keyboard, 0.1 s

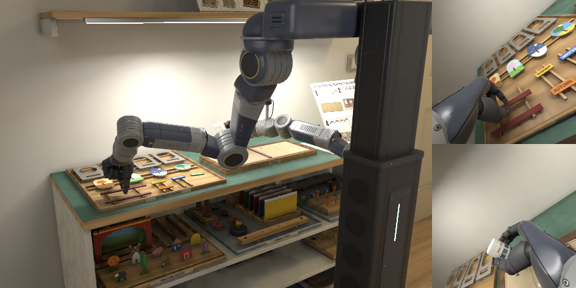R 24 379 1502, -96 23 -13, -14 0 99, 33, tips 15 20 125, 24 68 126, 6 68 126, -10 43 56, -21 41 51. L -278 461 1139, -4 100 5, 53 6 -85, 0, tips 15 -36 125, 16 -58 126, 7 -44 69, -10 -41 61, -22 -40 55. Base. Camera 1337, 0 28 96, 100 1 0

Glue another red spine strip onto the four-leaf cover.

R> x15 L> r1
